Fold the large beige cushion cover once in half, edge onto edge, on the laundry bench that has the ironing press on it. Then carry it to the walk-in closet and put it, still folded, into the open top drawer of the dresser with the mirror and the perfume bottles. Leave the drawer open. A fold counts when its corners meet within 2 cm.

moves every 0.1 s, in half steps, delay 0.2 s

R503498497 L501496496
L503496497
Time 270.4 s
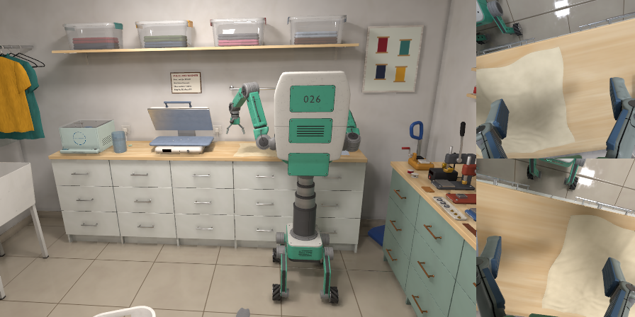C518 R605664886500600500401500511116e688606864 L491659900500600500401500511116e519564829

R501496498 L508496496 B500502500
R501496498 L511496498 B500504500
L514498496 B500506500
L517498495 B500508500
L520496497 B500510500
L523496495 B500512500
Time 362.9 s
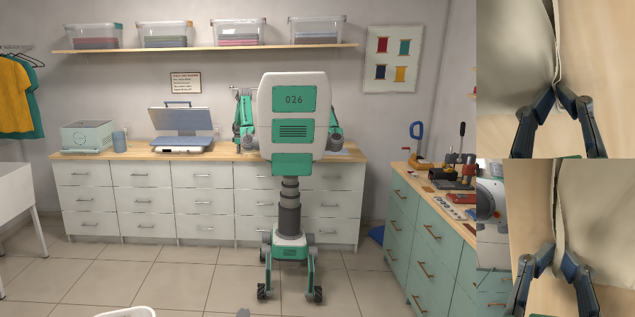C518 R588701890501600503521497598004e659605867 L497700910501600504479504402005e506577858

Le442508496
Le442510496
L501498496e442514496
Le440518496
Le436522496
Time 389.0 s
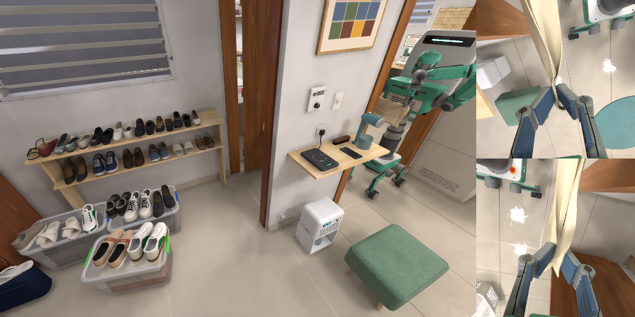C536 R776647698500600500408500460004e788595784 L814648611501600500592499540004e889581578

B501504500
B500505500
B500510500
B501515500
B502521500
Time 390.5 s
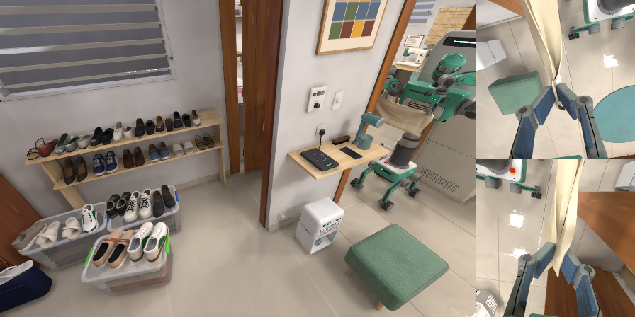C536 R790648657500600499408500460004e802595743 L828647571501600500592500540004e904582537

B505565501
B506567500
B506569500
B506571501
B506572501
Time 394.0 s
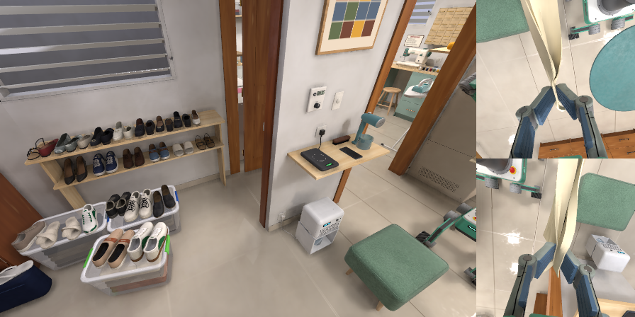C536 R850648482500600500409500459004e862595566 L889647395501600500591500540004e965581360

hold
hold
hold
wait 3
B501503500
B504512500
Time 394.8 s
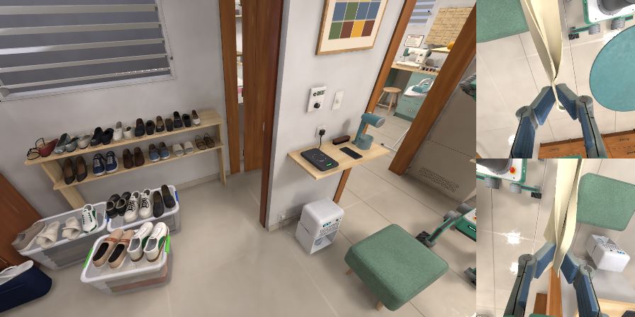C536 R850648481500600500409500459004e863595565 L889648395501600500591500540004e965581360

B508523500
B512533499
B515542499
B518549500
B520554500
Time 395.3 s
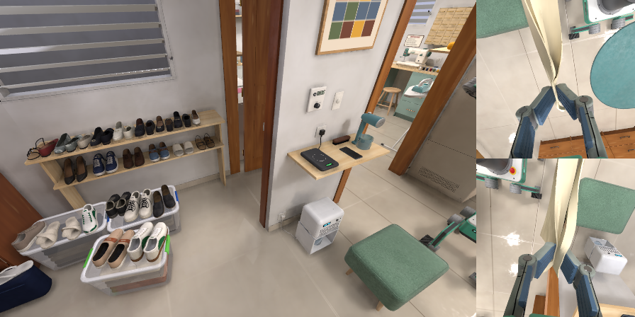C536 R851648471500600499409500460004e863595555 L889647385501600499592500540004e967582350

B522558499
B522561499
B520564500
B521564500
B522561499
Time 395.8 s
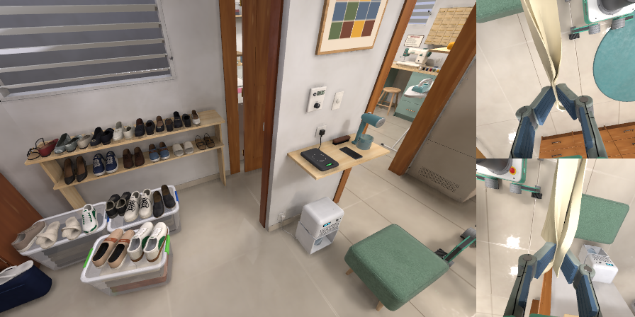C536 R851648435501600499408500460004e867594516 L890647349502600499592499540004e972582310

B521555499
B519547499
B516540499
B513532500
B509524500
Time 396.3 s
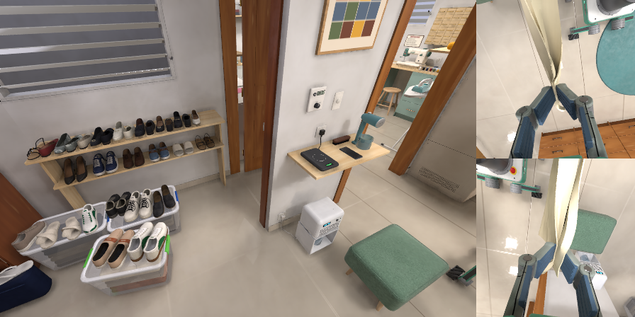C536 R856647402500600500408500460004e870594487 L894647315501600500592499540004e973581280

B506515500
hold
B505503500
B513504500
B522507500
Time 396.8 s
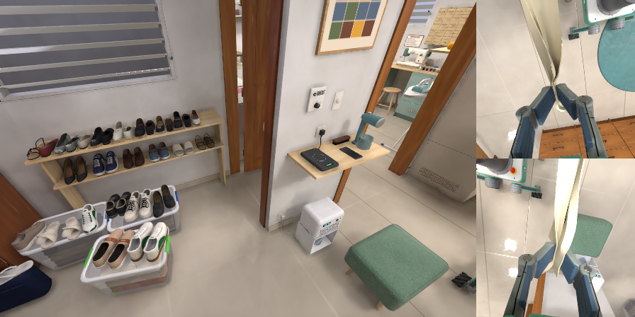C536 R856647395500600500408499460004e869594479 L894647309501600500592500540004e972581272

B529510500
B536513500
B544515499
B550516499
B555517500
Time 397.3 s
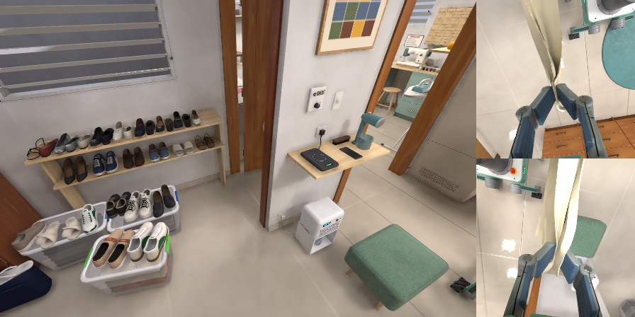C536 R843647383500600500408499460004e856594465 L881647297500600500592500540004e960582259

B559518500
B562520500
B564521499
B566522498
B567522500
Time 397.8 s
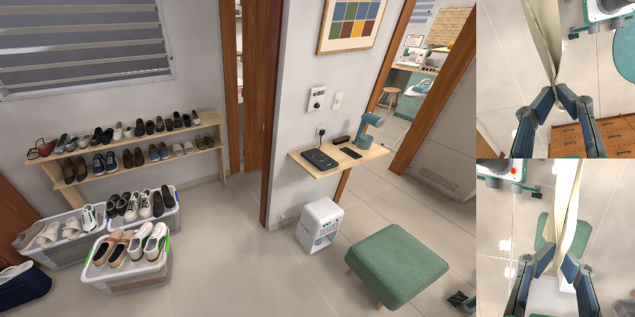C536 R821647362499600500408499460004e836594448 L860647276500600500592500540004e939582242

B566521500
B564520500
B560519500
B556519500
B552517500
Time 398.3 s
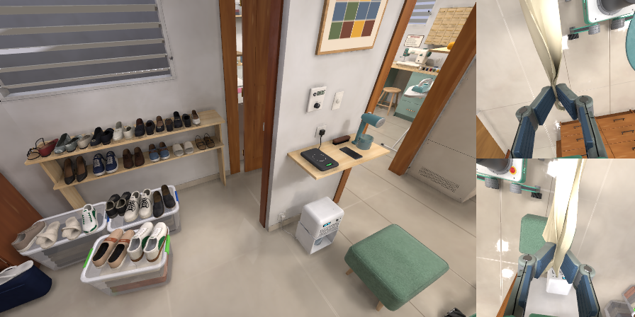C536 R789648336500600500408500460004e802595420 L827648249501600500592499539004e903581213

B546515500
B539513500
B532511500
B525508500
B517505500
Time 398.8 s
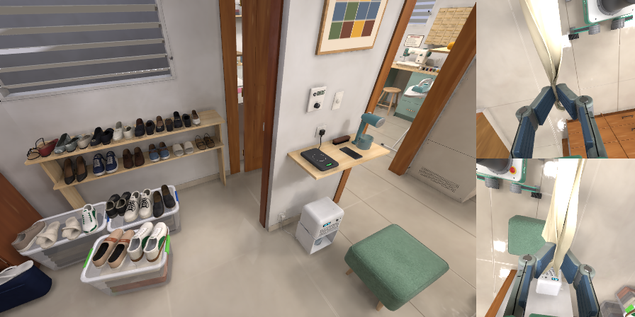C536 R771648318500600500408500460004e784595403 L808648232501600500592499540004e885581196

B508503500
B504501499
B505500499
B511500498
B517500497
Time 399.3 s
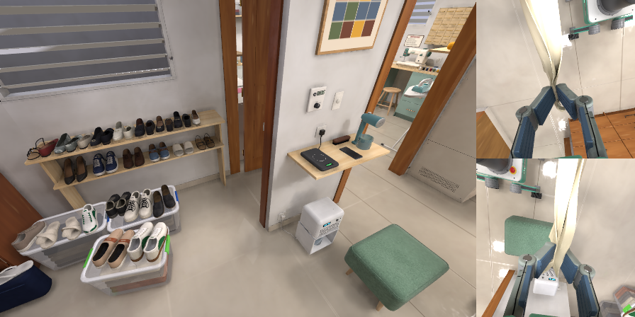C536 R767647315499600500408499460004e779595400 L804647229500600500592500539004e880581193

B523500497
B528500496
B534500494
B539500493
B544500493
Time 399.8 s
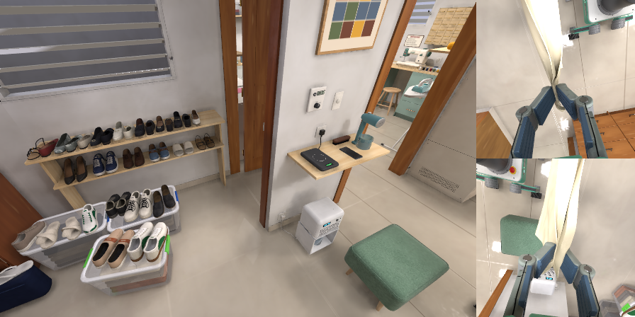C536 R756648312500600500408500462004e771595396 L792648225501600500592500538004e870582189

B549500493
B553500492
B557500491
B560500490
B563499490
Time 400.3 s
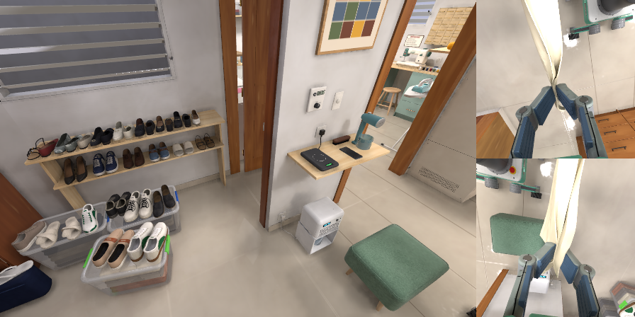C536 R729647305500600500406500465004e746595388 L763648217501600500594500535004e837581177

B566499490
B569500489
B571500488
B572500488
B573499489
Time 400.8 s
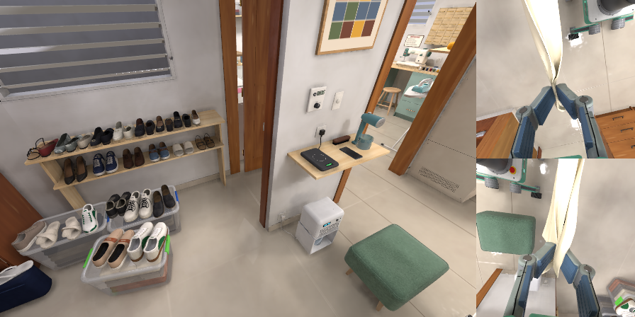C536 R695648297500600500405500468004e715595380 L725648207501600500595500531004e797581165

B573499489
B574500488
B573500488
B572500489
B571499489
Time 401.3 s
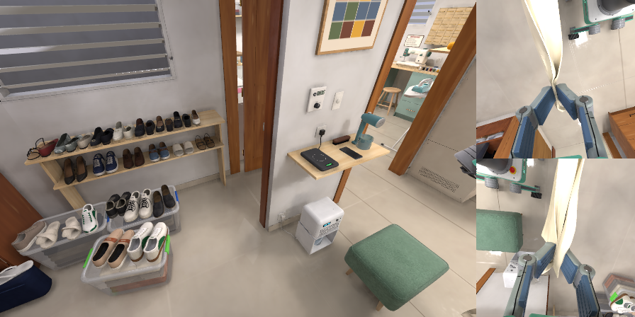C536 R657648290500600500404500473004e681595371 L683648199501600500596499527004e754581154

B569499489
B567500489
B564500489
B561500490
B558500491
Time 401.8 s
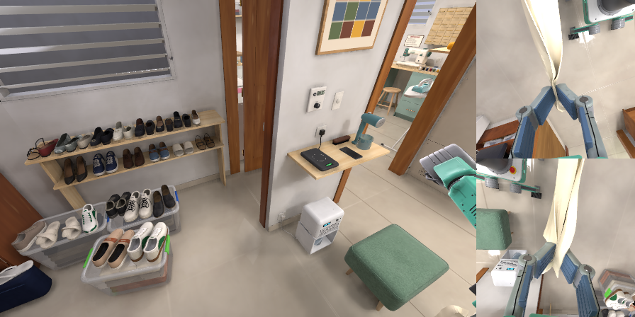C536 R621648285500600500403500477004e649595365 L644648193501600500597499523004e713581145

B554500492
B550500492
B545500493
B540500494
B535500494
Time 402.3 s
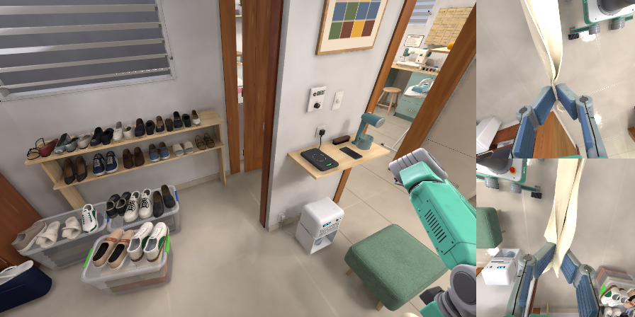C536 R594648282500600500402500480004e624595361 L613648189501600500598499520004e681581139

B530500495
B525500496
B519500497
B513500498
B508500499
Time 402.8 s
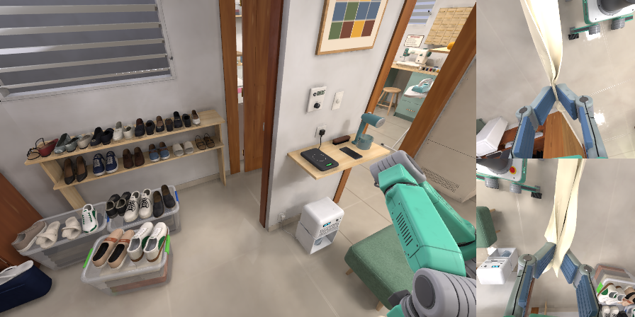C536 R579648281500600500402500481004e611595360 L597648188501600500598499518004e664581136

hold
B504500499
B508500498
B514500497
B520500495
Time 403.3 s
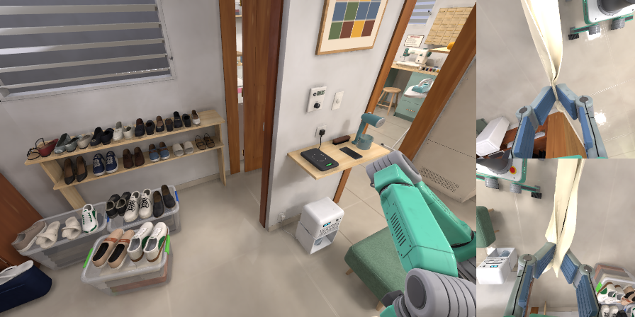C536 R577647280499600500402499482004e608595359 L594647188500600500598500518004e659581136

B525500494
B530500494
B534499493
B539499491
B544500490
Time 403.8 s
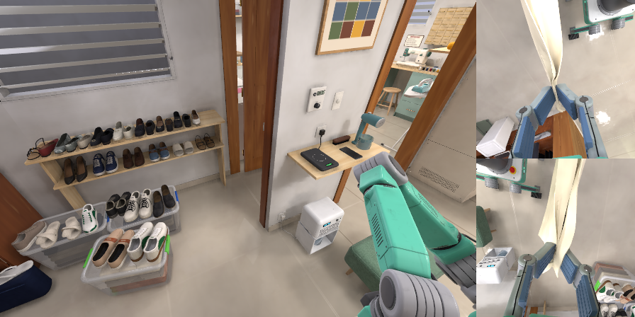C536 R563647280500600500401500484004e596595359 L578648187500600500599500516004e642581134

B548500489
B552500488
B556500487
B559500487
B562499486
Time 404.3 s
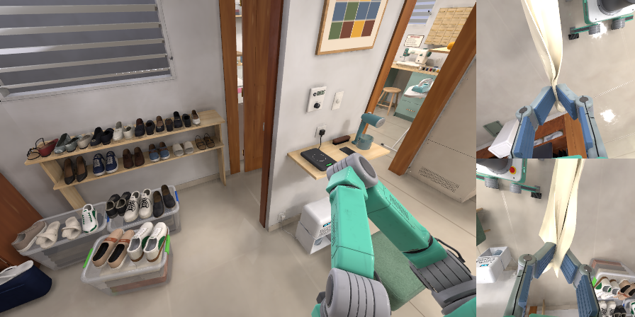C536 R537647281500600500401499488004e574595358 L549647187500600500599500511004e611581131

B565499485
B567499485
B569499485
B571500484
B573500484
